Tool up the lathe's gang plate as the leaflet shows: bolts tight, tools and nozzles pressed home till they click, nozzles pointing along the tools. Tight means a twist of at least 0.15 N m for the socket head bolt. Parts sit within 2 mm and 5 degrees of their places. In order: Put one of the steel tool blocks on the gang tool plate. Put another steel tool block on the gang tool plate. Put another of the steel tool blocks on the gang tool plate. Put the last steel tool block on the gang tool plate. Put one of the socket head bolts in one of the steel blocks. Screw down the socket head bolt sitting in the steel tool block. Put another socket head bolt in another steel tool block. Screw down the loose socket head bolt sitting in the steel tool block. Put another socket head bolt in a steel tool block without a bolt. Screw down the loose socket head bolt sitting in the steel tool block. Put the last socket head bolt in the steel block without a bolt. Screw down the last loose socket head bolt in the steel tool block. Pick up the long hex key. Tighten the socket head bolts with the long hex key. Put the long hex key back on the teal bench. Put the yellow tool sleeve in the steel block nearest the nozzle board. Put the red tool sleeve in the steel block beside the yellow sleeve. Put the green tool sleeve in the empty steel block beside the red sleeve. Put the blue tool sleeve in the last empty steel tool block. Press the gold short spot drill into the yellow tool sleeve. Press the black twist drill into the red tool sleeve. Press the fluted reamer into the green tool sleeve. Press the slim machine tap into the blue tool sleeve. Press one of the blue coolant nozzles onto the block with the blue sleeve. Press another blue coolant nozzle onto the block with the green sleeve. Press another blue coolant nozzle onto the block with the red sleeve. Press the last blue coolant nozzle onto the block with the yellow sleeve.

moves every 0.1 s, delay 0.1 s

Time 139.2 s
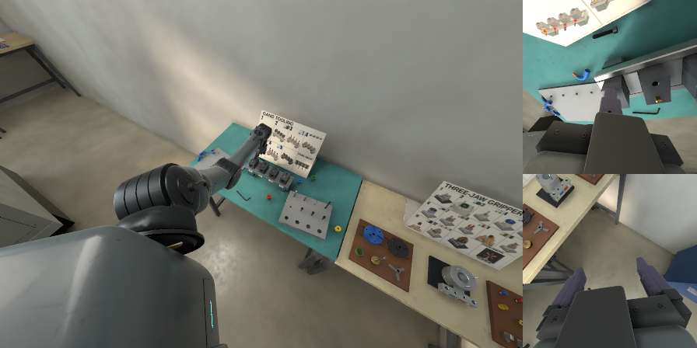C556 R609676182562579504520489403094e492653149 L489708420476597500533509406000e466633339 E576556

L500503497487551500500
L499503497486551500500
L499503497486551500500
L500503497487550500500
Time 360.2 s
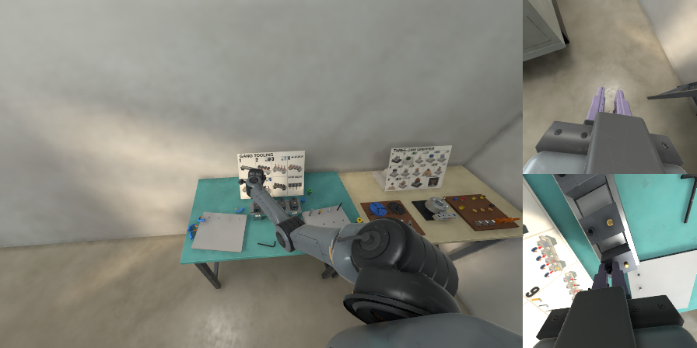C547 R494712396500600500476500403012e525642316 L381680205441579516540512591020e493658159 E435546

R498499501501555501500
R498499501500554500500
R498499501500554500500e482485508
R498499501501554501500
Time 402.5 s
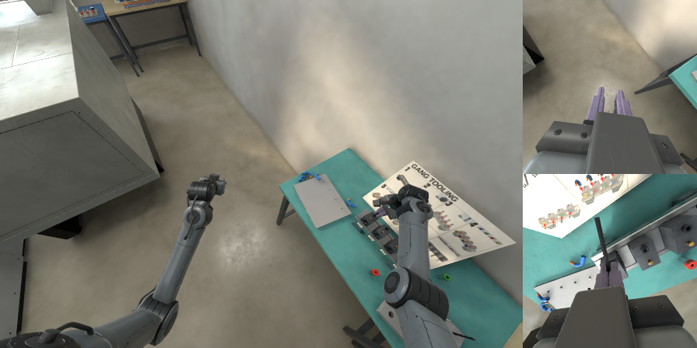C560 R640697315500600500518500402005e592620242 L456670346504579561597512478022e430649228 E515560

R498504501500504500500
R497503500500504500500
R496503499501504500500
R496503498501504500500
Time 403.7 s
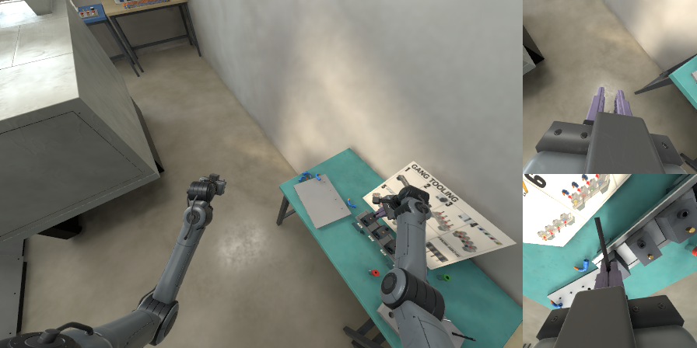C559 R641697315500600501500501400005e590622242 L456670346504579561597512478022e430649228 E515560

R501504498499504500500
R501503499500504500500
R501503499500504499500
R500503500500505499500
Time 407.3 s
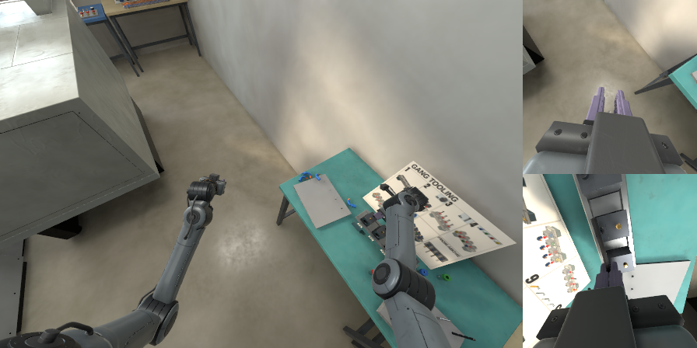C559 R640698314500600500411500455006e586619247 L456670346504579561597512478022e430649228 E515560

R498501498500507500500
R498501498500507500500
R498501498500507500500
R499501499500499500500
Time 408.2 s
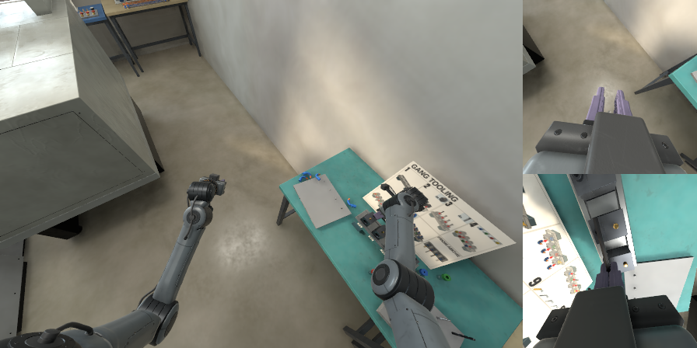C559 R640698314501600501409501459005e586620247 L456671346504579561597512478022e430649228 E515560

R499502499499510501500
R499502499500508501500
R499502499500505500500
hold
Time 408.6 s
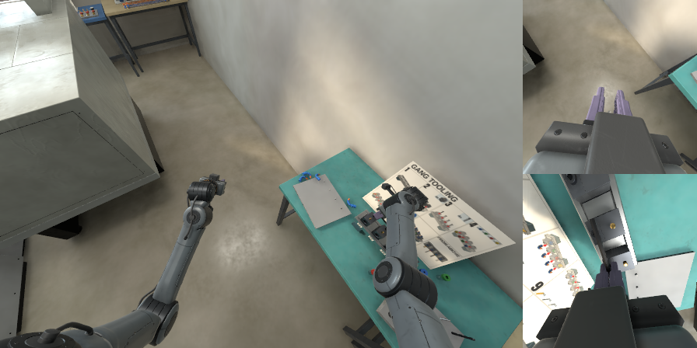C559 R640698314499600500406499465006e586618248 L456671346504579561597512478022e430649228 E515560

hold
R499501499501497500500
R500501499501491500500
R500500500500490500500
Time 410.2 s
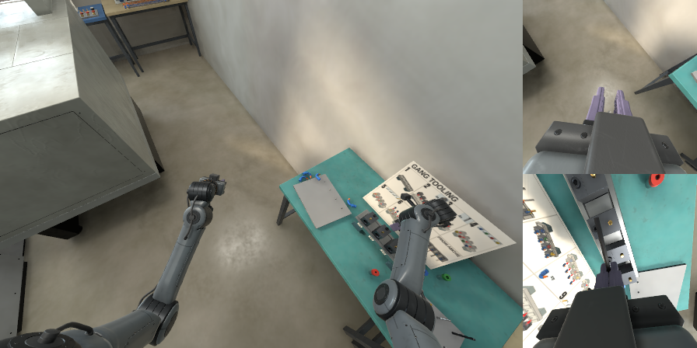C560 R648691298500600500406500466005e588628236 L456671346504579561597512478022e430649228 E515560

R501500500
hold
hold
hold
R500505500
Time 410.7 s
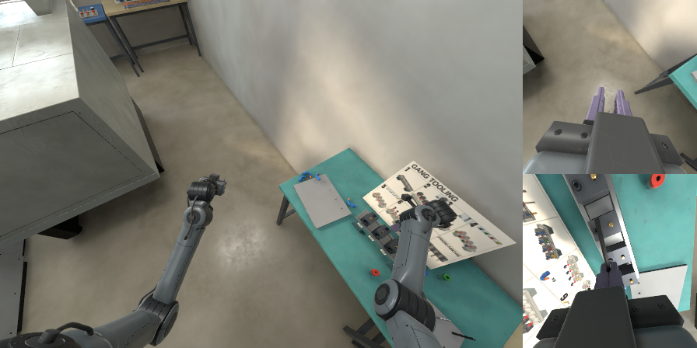C560 R649691298500600500406500466005e588628236 L456671346504579561597512478022e430649228 E515560

R500509501
R499511501
R500510500
R500507499
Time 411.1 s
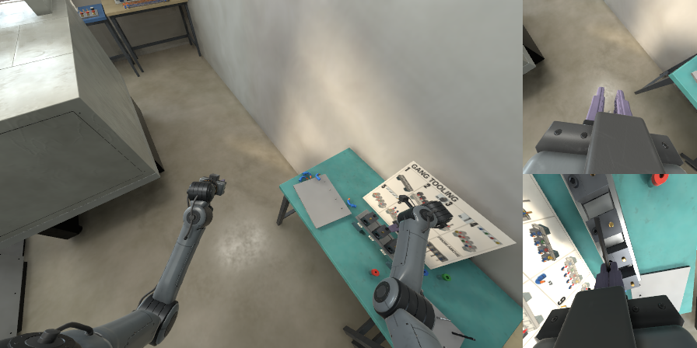C560 R648695298500600500406499466005e587627237 L456671346504579561597512478022e430649228 E515560

R501505500
R501504500
R500503500
R500502500
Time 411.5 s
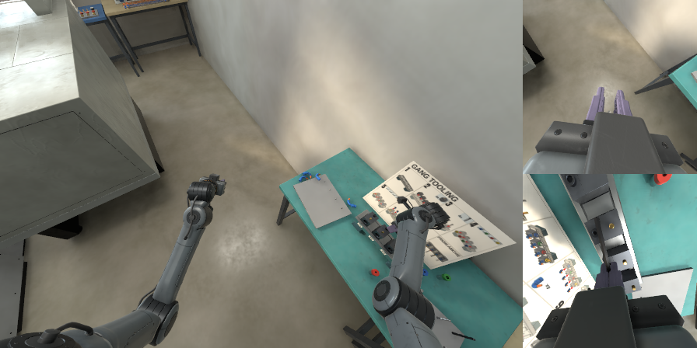C560 R649697298500600500406500466005e587627237 L456671346504579561597512478022e430649228 E515560

R500502500
R500502499
R499503499
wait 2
R499503500499502500500
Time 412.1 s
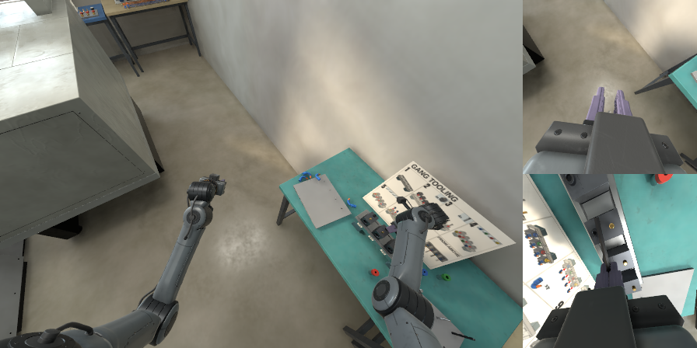C560 R649698298500600500406500466005e587627237 L456671346504579561597512478022e430649228 E515560

R499504500499503500500
R498504500500504500500
R497504500501504500500
R497504499500504500500
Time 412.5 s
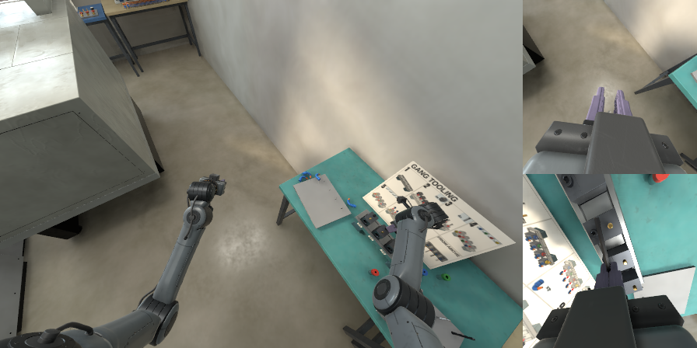C560 R649698298500600500405500470005e587627238 L456671346504579561597512478022e430649228 E515560

R496504498500504500500
R497504497500504501500
R497504497499504501500
R497504496499504501500
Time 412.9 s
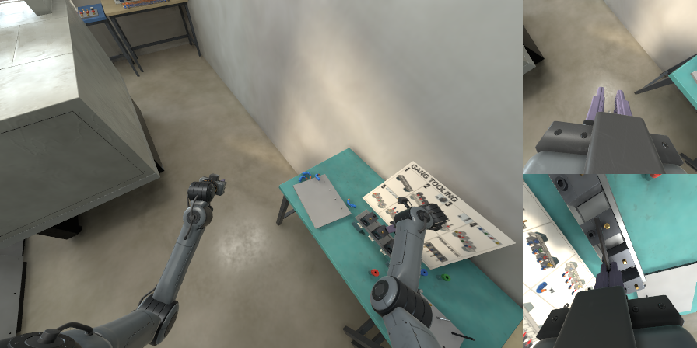C559 R648698298500600501403500476005e586627238 L456671346504579561597512478022e430649228 E515560

R498504496499504501500
R499504496499504501500
R500504496499504500500
R500504496499504500500
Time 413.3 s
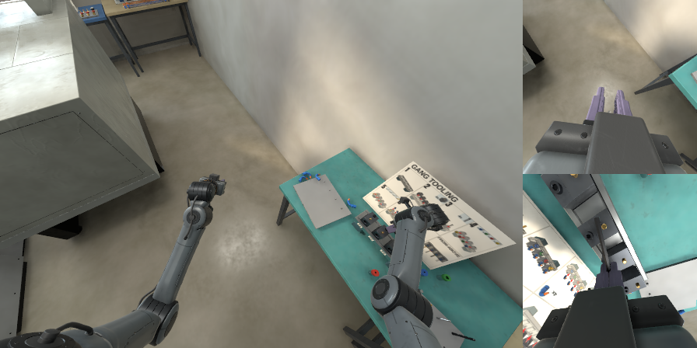C559 R648698298499600501402500482005e586627238 L456671346504579561597512478022e430649228 E515560

R501504497498504500500
R501504498498505500500
R501504498499505499500
R501504499500504499500
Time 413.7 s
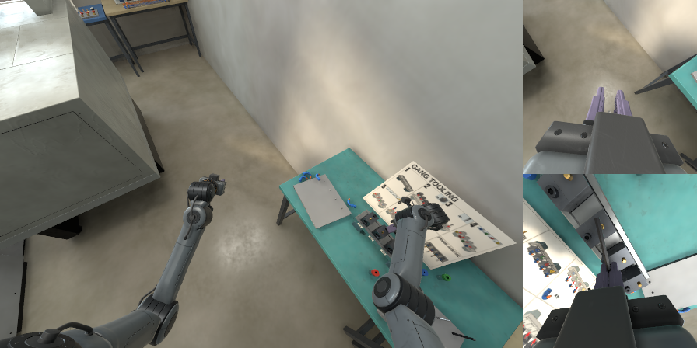C559 R648698298499600500401499488005e587626239 L456671346504579561597512478022e430649228 E515560

R500504500500504499500
R499504500500504499500
R499504500500504499500
hold
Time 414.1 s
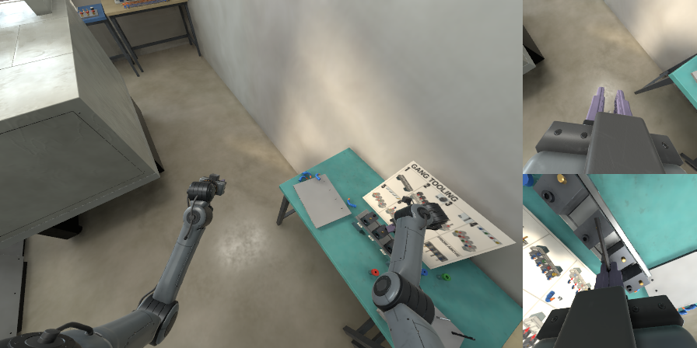C560 R648698298499600500400499493005e587625240 L456671346504579561597512478022e430649228 E515560

R499504500500501500500
hold
hold
R499503499500506500500
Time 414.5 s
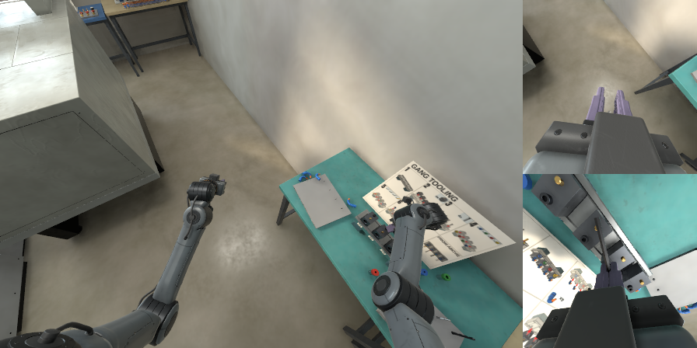C560 R648698298500600500400500496005e587625240 L456671346504579561597512478022e430649228 E515560

R498503498500511500500
R498503498500513500500
R498503499500513500500e499499501
R498502499499513500500
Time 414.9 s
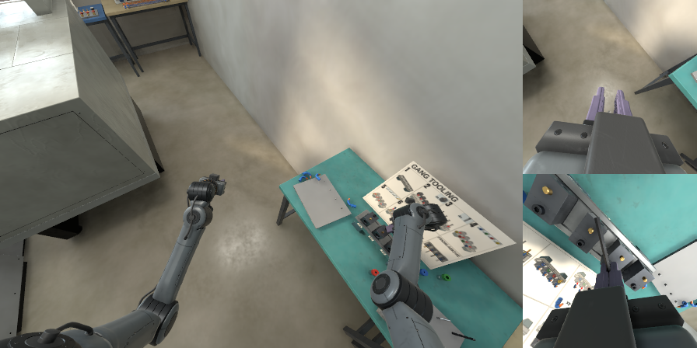C559 R648698298500600501401500512005e586625241 L456671346504579561597512478022e430649228 E515560

R498501499499513501500
R498501499500513501500
R498501499500514500500
R498501499500514500500
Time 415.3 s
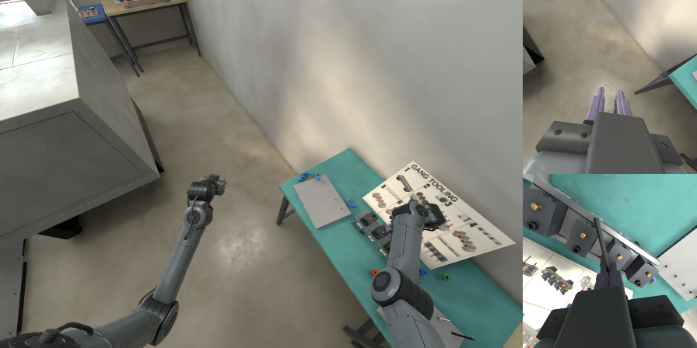C559 R643702300500600500404500529005e582627244 L452674347504579561597512478022e426652229 E515560

R498501499500514501500
R498501499500511500500
R498501499500508500500
R498501499500507500500
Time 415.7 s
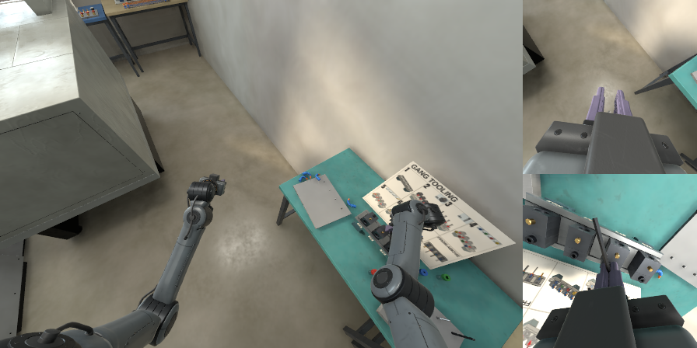C559 R643702300500600500410500544005e582625245 L452674347504579561597512478022e426652229 E515560

R500500499500500500500
hold
hold
hold
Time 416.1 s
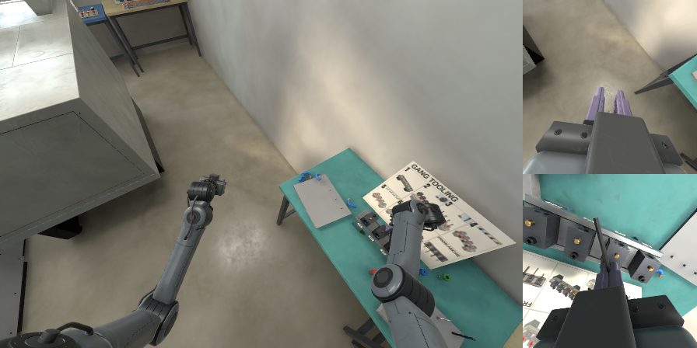C559 R643702300500600500410500544005e582625246 L451674347504579561597512478022e426652229 E515560

hold
R499501500500505500500
R499501500500509500500
R499501500500508500500
hold
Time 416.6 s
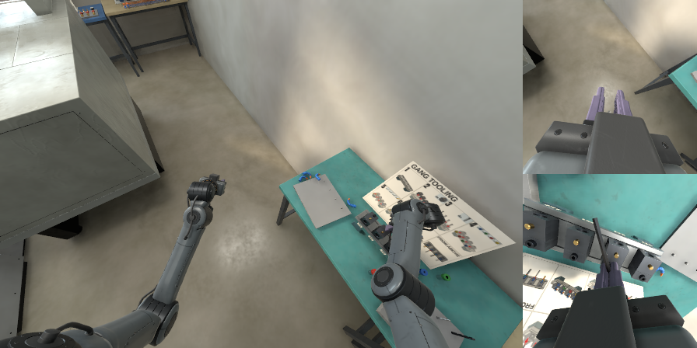C559 R643702300499600500413499549006e582625246 L452674347504579561597512478022e426652229 E515560

hold
R500501499500498499500
R500500499500493499500
R500500499500492500500
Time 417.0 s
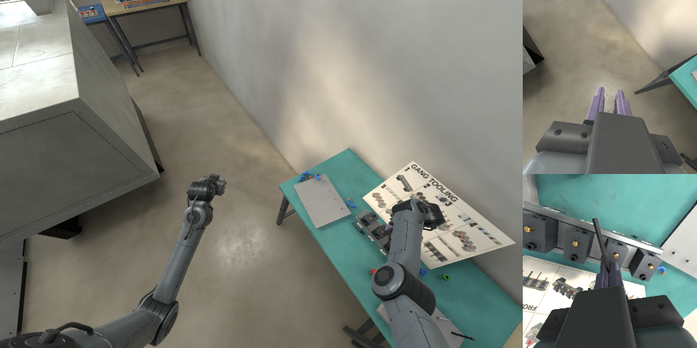C559 R643702300500600500413500549006e582625246 L452674347504579561597512478022e426652229 E515560

R500499499500492501500
R500496499
R500492499500498500500
R504487494499495500500
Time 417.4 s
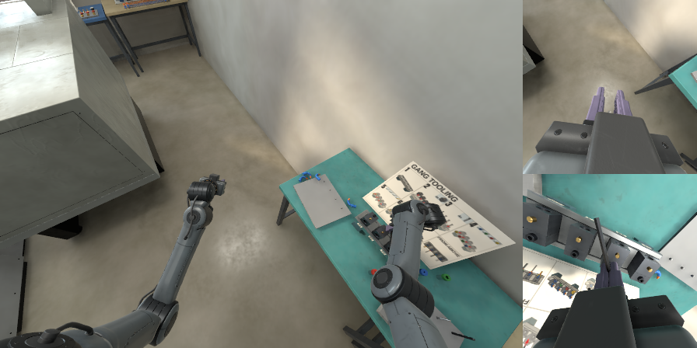C559 R643701300499600500409499540005e582626245 L452674347504579561597512478022e426652229 E515560

R510483487499489500500
R518483474500480500500
R522487464500474500500
R518496470500478500500
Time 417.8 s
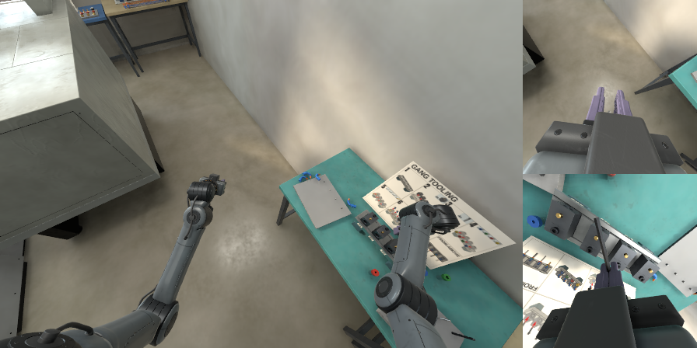C559 R647694294500600500403500524005e585629239 L452674347504579561597512478022e426652229 E515560

R511503484500487500500
R505503494500494500500
R503502497500498500500
R502501498500499500500
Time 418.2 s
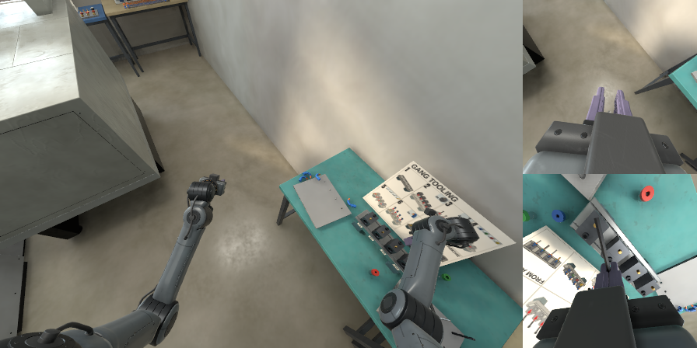C559 R653694285500600500400500501005e587633232 L451674347504579561597512478022e426652229 E515560

hold
hold
hold
hold
R499505500
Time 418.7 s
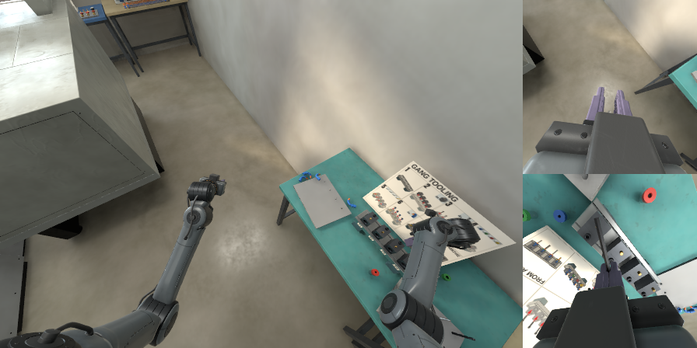C559 R653694284500600500400500500005e587633232 L452674347504579561597512478022e426652229 E515560

R498510499
R498512500
R500510500
R500507500
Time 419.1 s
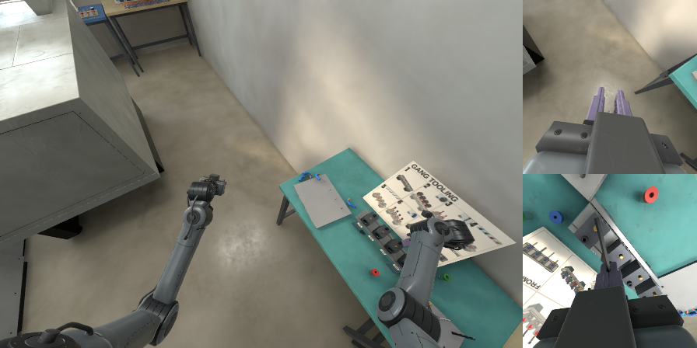C559 R653698284500600500400500500005e586633232 L451674347504579561597512478022e426652229 E515560

R500505500
R500504500
R501503500
R500503500
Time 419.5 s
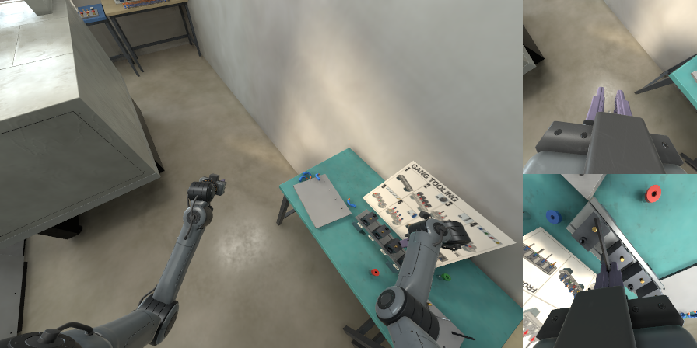C559 R653701284500600500400500500005e585633233 L451674347504579561597512478022e426652229 E515560

R499502500
R499503499
R499503499
hold
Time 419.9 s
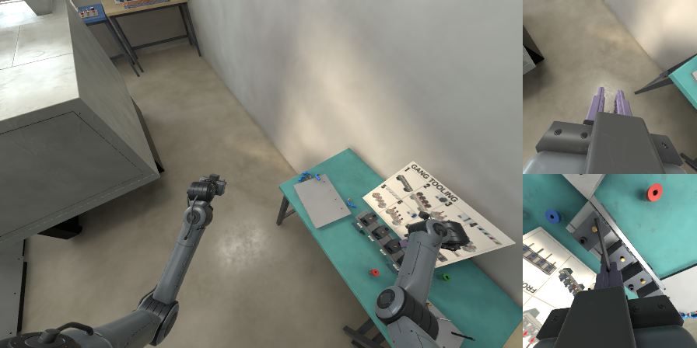C559 R653701284500600500400500500005e585633233 L452674347504579561597512478022e426652229 E515560

hold
R498504499499501500500
R498504500499503500500
R497504500500504500500
R496504500500504500500
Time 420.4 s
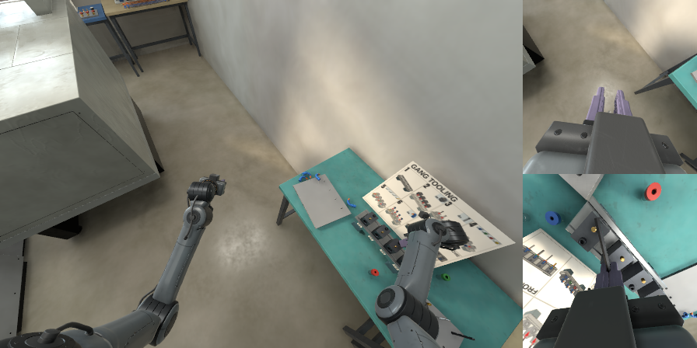C559 R653701284501600500400501503005e585633234 L452674347504579561597512478022e426652229 E515560

R495503499500504501500
R495502498500504501500
R495502497500504501500
R495502497499504502500
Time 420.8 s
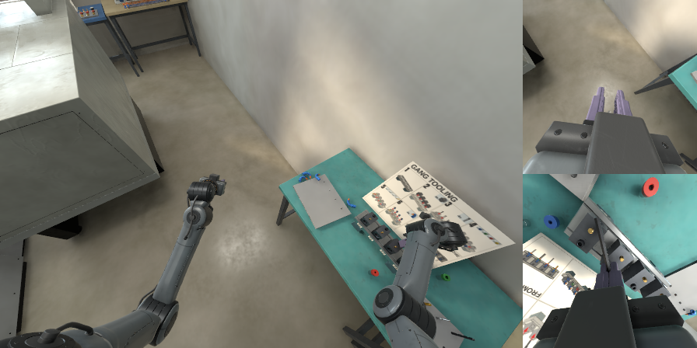C559 R652702284502600501400502509005e584633234 L452674347504579561597512478022e426652229 E515560

R496502496499503502500
R497502495499503502500
R498502495499504502500
R498502496498504502500
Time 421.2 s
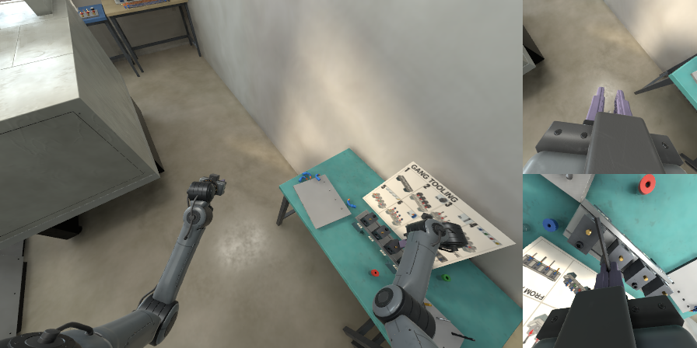C559 R652702284501600502401501514005e584633234 L452674347504579561597512478022e426652229 E515560

R499502496498504501500
R500502497498505500500
R500502497499505500500
R500502498499504500500
